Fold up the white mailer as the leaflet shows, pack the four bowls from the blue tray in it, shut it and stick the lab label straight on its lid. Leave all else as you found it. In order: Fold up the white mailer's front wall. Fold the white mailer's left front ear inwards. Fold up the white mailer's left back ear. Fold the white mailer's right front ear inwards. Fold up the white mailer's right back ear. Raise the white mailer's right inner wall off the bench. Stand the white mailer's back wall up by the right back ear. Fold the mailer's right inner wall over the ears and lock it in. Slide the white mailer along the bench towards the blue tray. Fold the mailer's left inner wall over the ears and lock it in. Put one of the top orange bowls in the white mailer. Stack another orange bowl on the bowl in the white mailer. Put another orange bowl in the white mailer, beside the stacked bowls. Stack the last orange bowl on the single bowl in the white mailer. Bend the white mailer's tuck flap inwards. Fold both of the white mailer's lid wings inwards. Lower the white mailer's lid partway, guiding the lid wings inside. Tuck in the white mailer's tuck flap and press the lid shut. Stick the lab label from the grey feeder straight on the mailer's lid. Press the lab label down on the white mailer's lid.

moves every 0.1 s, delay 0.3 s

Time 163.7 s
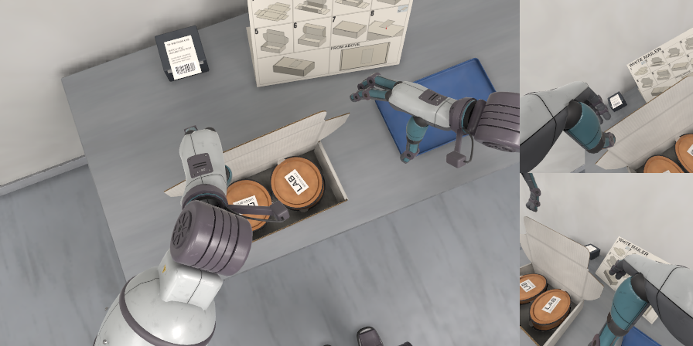C579 R557703321471595486448497585119t522474645i530641647m506642648e693681271 L476681295497599511536512407030t521467654i530416655m506416654e435672170

hold
hold
L500500500
hold
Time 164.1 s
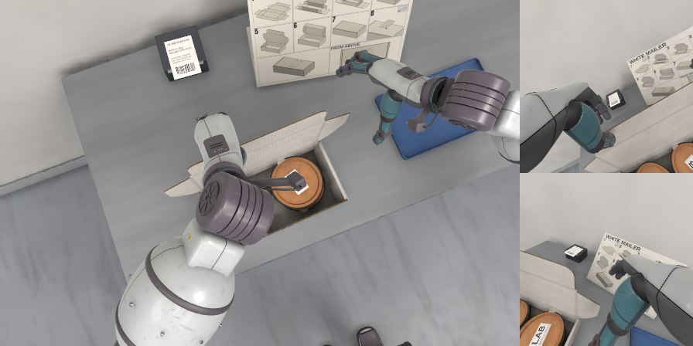C579 R550703328469594485460501592119t522474645i530641647m506642648e684682275 L479685299496599509540510409030t521467654i530416655m506416654e438673175

R498502502 L498501501
R498501501 L500498498
R499500500
hold
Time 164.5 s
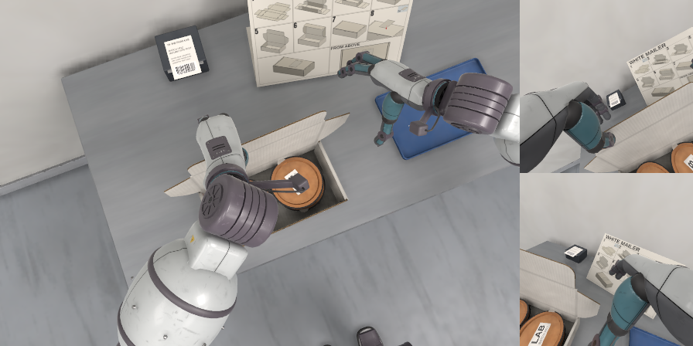C579 R550703327469594486460500592119t522474645i530641647m506642648e684682275 L479685299496599509540510409030t521467654i530416655m506416654e438673175

hold
hold
hold
Rt500502501i500498501m500499500
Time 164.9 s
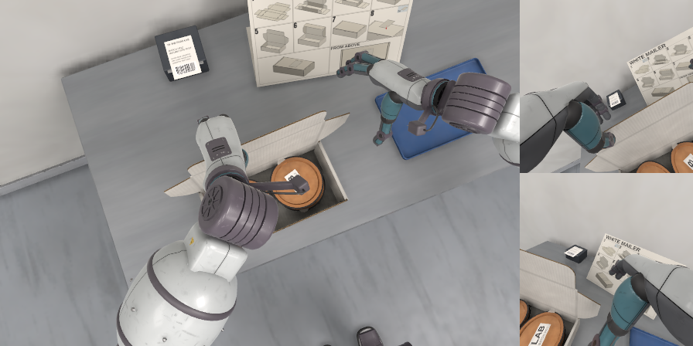C579 R550703327469594486460500592119t522474645i530641647m506642648e684682275 L479684298496599510540511409030t521467654i530416655m506416654e437673175

R500500500t500505504i500495504m500496503
Rt500510506i500491506m500492505
Rt500510505i500491505m500490506
Ri500493503
